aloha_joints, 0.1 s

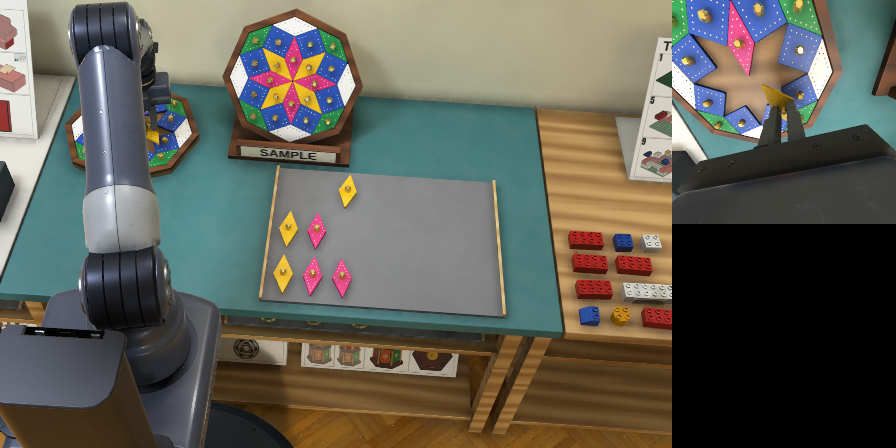R joints -11 64 61 0 56 0, 622 114 74, -1 0 -100, 20 -98 0, 11. Torso joints 530. Base. Camera -560 -291 1296, 61 0 -79, 5 -100 4
[-0.199, 1.114, 1.056, 0.000, 0.978, 0.000, 0.10, 0.530, 0.000, 0.000, 0.000]

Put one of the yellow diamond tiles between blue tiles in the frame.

[-0.253, 1.215, 0.842, 0.006, 1.085, -0.009, 0.00, 0.530, 0.000, 0.000, 0.000]
